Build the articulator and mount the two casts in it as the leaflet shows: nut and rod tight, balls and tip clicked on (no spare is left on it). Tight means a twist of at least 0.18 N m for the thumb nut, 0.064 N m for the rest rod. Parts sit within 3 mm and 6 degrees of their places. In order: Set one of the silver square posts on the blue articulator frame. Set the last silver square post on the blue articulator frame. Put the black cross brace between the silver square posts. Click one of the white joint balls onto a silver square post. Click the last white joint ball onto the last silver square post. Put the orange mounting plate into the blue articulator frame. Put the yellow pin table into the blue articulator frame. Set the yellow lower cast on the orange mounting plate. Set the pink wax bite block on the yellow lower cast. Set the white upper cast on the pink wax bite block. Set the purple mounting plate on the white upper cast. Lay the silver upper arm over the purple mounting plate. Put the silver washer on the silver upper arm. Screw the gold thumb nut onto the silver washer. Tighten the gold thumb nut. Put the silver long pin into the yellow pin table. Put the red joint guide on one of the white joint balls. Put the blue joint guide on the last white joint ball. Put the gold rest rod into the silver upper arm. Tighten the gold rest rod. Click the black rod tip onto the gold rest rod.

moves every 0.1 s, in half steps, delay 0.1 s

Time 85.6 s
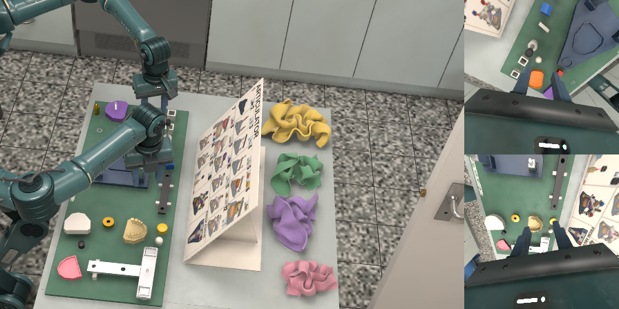C549 R489854530498600499597502525044e434803478 L487859594501600502409502460040e437799654

R522520536501520498500 L504514506500466500500
R524518537500520500500 L502514505500464500500
R522520538500520500500 L500518504500466500500
R520522537500520500500 L500520504500466500500
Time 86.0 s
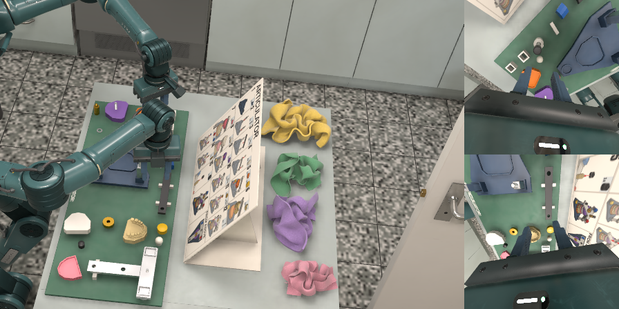C549 R494859539498600499600502508044e438805487 L488863595501600502424502435040e437800655

R519522534501520498500 L501522503500464500500
R517524529501518498500 L500524500500464500500
R513532522500512500500 L500524500500466500500
R513540515500506500500 L500522500500468500500
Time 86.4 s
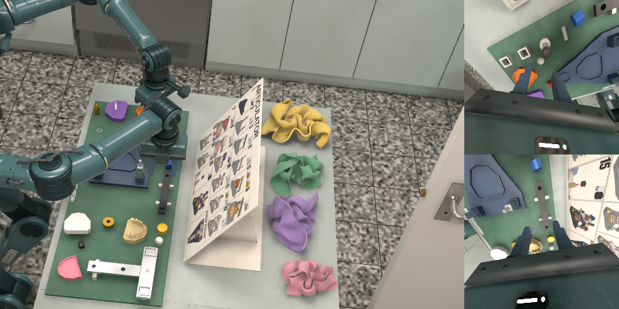C549 R498865545498600500600502497044e439808495 L489868596500600502444502417040e438802655

R507542508 L502520501500470500500
R502538501 L502518501500472500500
R498530499 L501514498500478500500
R500520500 L501510498500486500500
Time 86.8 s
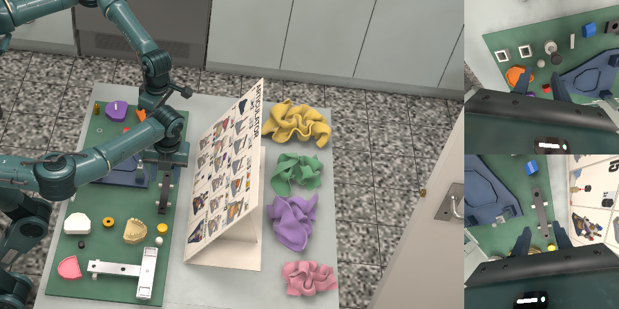C549 R498872545498600500600502496044e440812496 L489872597500600502459502409040e438804654

R500512500 L500504500
hold
hold
hold
R500510500500502500500 L500500500
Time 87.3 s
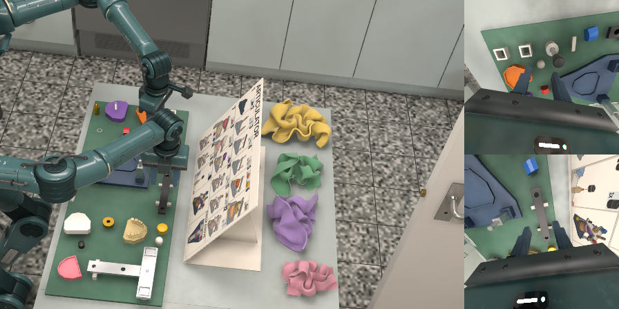C549 R498874545498600500600502496044e440813496 L489872597500600502462502408040e438804654

R500520500
R500532500
R500536500
R499538502
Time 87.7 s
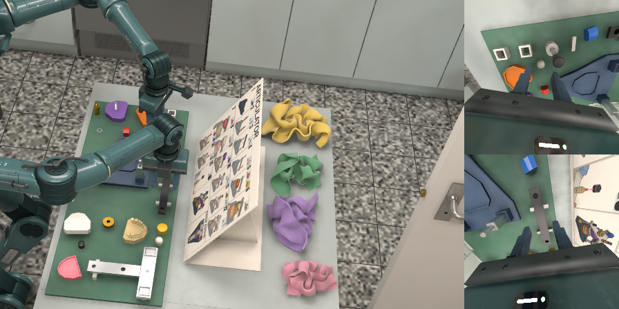C549 R498881545498600500600502495044e440816497 L489872597500600502462502408040e438804654

R502532501
R502524501
R502516501
R500508500
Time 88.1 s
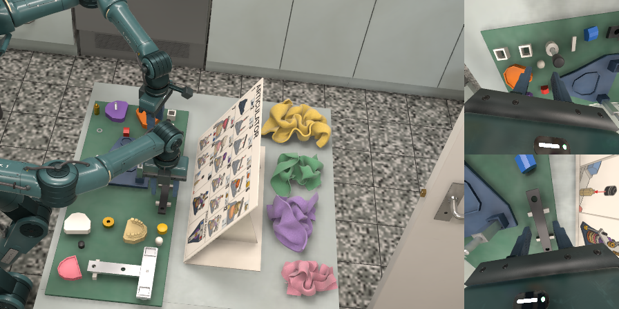C549 R498885545498600500600502495044e440819498 L489872597500600502462502408040e438804654

hold
R500500500500502500500
R500500500
hold
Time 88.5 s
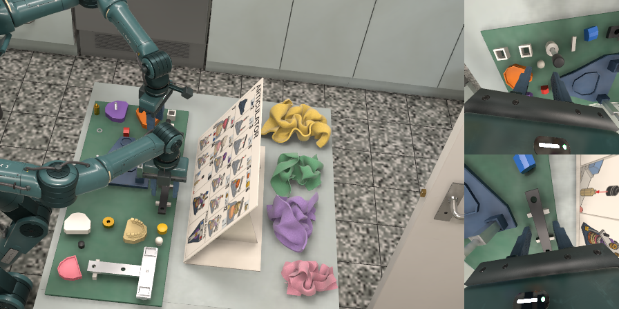C549 R498886545498600500600502495044e440819498 L489872597499600502462502408040e438804654

R500500500500500500460
R500500500500500500460
R500500500500500500460
R500500500500500500467
hold
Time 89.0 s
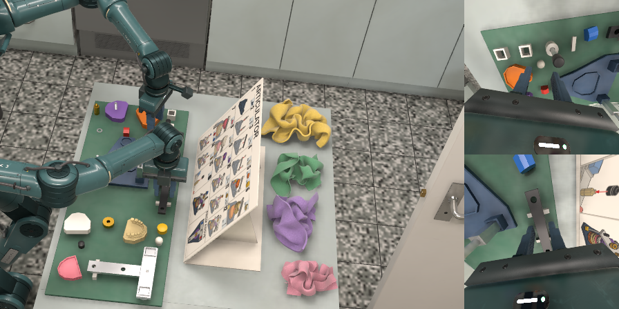C549 R498886545498600500600502495020e440819498 L489872597499600502462502408040e438804654

hold
hold
hold
R500480500
R500456500
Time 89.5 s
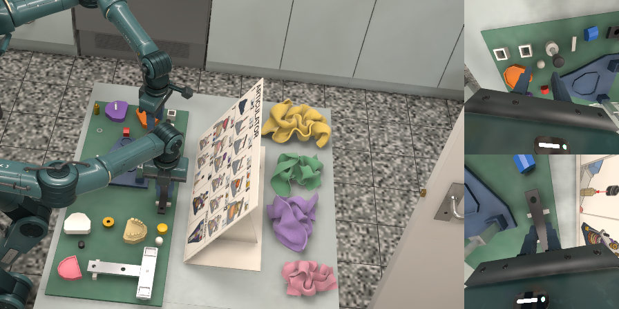C549 R498884545498600500600502495019e440818497 L489872597499600502462502408040e438804654

R500430500
R498420499500498500500
R495428502500488500500
R488446505500478500500
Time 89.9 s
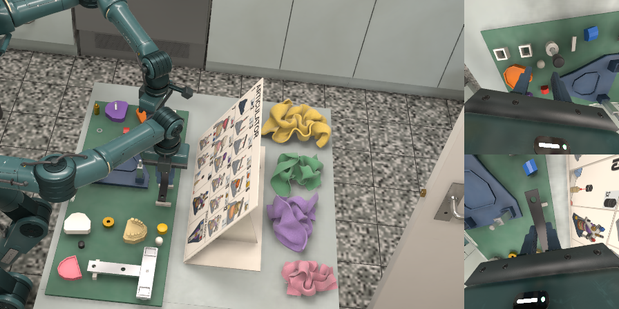C549 R498869545499600500600501498019e440811496 L489872597500600502462502408040e438804654

R484460505500470500500
R480466504500466500500
R478474505499464502500
R477480506499464502500
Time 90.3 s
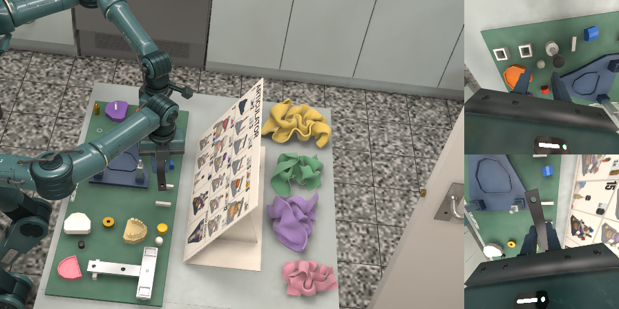C549 R493861547499600499597502526019e439807494 L489872597499600502462502408040e438804654

R476488508500466500500
R476492508500466500500
R475496510500466500500
R473498513500464500500
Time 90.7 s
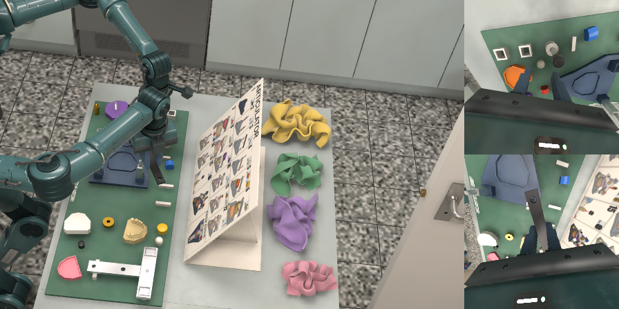C549 R488859550499600499587501550019e439806491 L489872597499600502462502408040e438804654

R473500513500464500500
R472500511500466500500
R473500509499466502500
R473500509499466502500
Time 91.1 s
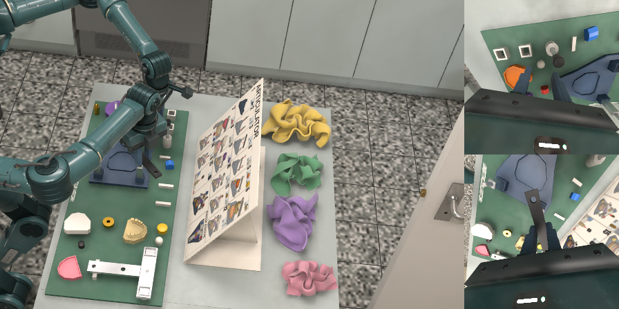C549 R483859552500600498573501569019e438806490 L489872597499600502462502408040e438804654

R473500509502466501500
R471500508502464501500
R471500508500464500500
R472500511500466500500
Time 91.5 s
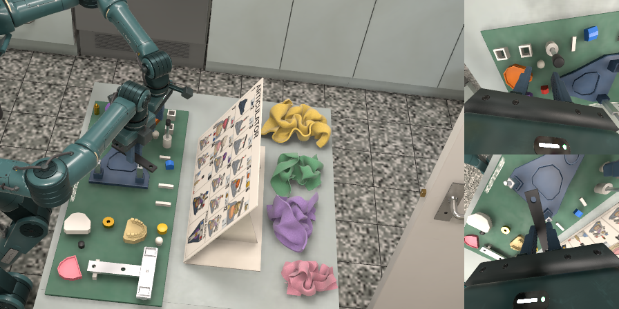C549 R476859555500600499552501585019e438806488 L489872597499600502462502408040e438804654

R472500511500466500500
R470500510499464502500
R473502509499464502500
R478506509500466500500
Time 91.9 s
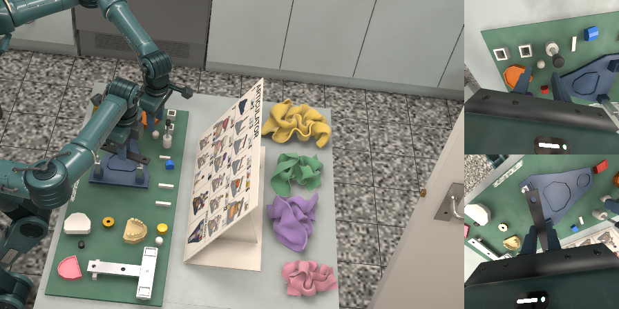C549 R470859557500600498528502596019e438806487 L489872597499600502462502408040e438804654

R484514505500470500500
R492520503500474500500
R496518500500480500500
R498514499500486500500
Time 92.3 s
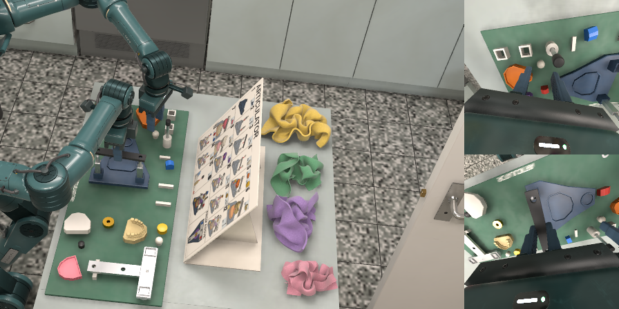C549 R467863558500600498507502600019e438808487 L489872597499600502462502408040e438804654

R500508500500492500500
hold
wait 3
R500502500
R502504501
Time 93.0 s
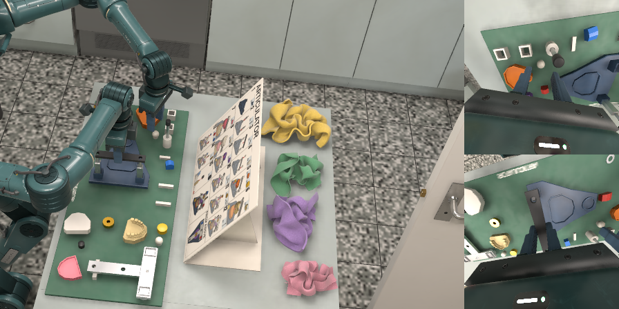C549 R467864558500600498504502600019e438809487 L489872597499600502462502408040e438804654

R502508501
R500508500
R498508499
R500508500
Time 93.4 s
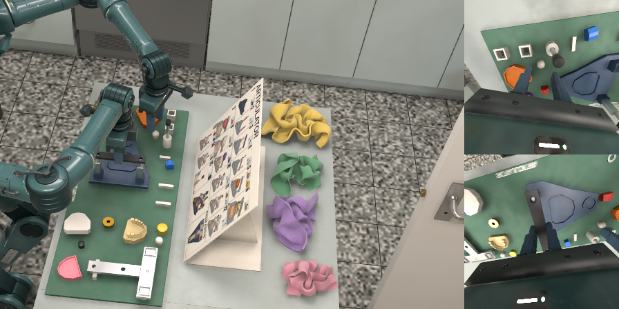C549 R467865558500600498504502600019e438810487 L489872597499600502462502408040e438804654

R500508500
R500508500
R500508500
R500508500
